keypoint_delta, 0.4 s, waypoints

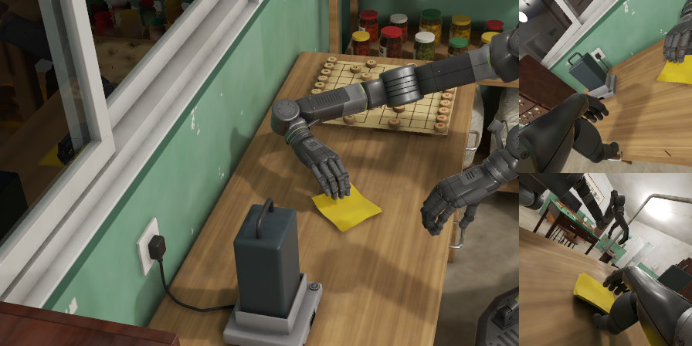R 103 1123 1520, 26 87 -43, 45 -50 -74, 55, tips 15 15 124, 21 85 126, 4 85 125, -12 83 122, -27 87 109. L 298 1001 1232, -18 98 -2, 98 18 12, 53, tips 15 -12 124, 21 -81 125, 4 -80 125, -12 -81 122, -28 -82 109. Camera 1153, -4 57 82, 100 7 0

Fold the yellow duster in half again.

R488486519492509515509490487t499482499i500501500m500501500r500503500l500501500 L499500501496500498504501500t500500500i499501501m501501500l500501501
